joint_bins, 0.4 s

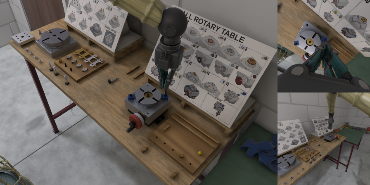R joints 122 -5 -55 88 -126 64 -81, 739 -595 1040, 1 0 -100, 28 -96 0, 4. Torso joints 656. Base. Camera 181 -946 1650, 53 45 -71, 65 -76 0

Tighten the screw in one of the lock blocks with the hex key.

122 123 119 129 138 135 182 0 128 128 128 128
